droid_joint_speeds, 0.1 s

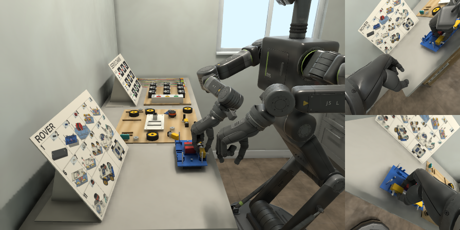R joints 71 -9 -89 81 35 -95 97, 439 156 60, -2 2 -100, 99 -17 -2, 7, tips 15 30 124, 16 60 125, 7 45 63, -10 43 56, -22 42 51. L joints 117 85 -121 111 90 -48 1, 429 382 151, 0 0 -100, -91 42 0, 15, tips 15 -26 124, 15 -69 126, 7 -43 74, -10 -40 66, -21 -39 60. Torso joints 336. Base. Camera 720 980 551, -19 -91 -38, -98 20 0

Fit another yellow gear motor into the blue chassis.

[-0.07, 0.00, -0.05, -0.03, -0.06, 0.05, 0.02, 1.00, 0.012, 0.008, -0.007, -0.004, 0.009, 0.007, 0.000, 0.000, 0.000, 0.000, 0.000, 0.000, 0.000, 0.000, 0.000, 0.00, 0.00, 0.00, 0.00, 0.00, 0.00, 0.00, 0.85, 0.000, 0.000, 0.000, 0.000, 0.000, 0.000, 0.000, 0.000, 0.000, 0.000, 0.000, 0.000, 0.000, 0.000, 0.000, 0.000, 0.000, 0.000, 0.00]
